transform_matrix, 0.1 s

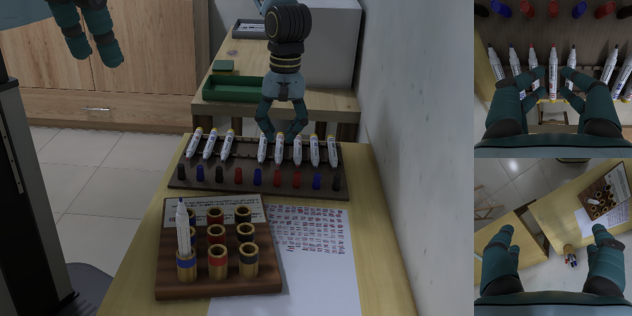R 536 -220 1138, 0 0 -100, 0 100 0, 112, tips 19 -66 131, 19 66 131, -19 66 131, -19 -66 131. L 458 341 824, 1 -3 -100, -90 -44 1, 23, tips 18 20 131, 19 -19 131, -19 -19 131, -19 19 131. Base. Camera 822 -383 1241, -47 72 -51, 84 55 0
right matrix: -1.000 0.000 -0.001 0.536 0.000 1.000 -0.002 -0.220 0.001 -0.002 -1.000 1.138; gripper: 0.112; thumb: 0.019 -0.066 0.131; index: 0.019 0.066 0.131; middle: -0.019 0.066 0.131; ring: -0.019 -0.066 0.131
left matrix: 0.440 -0.898 0.009 0.458 -0.897 -0.440 -0.033 0.341 0.034 0.007 -0.999 0.824; gripper: 0.023; thumb: 0.018 0.020 0.131; index: 0.019 -0.019 0.131; middle: -0.019 -0.019 0.131; ring: -0.019 0.019 0.131
base: 0.000 0.000 0.000

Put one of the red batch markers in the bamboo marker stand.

right matrix: -1.000 -0.001 -0.001 0.536 -0.001 1.000 0.000 -0.220 0.001 0.000 -1.000 1.138
left matrix: 0.441 -0.898 0.000 0.457 -0.898 -0.441 -0.003 0.345 0.003 0.001 -1.000 0.809; gripper: 0.022; thumb: 0.018 0.019 0.131; middle: -0.019 -0.020 0.131
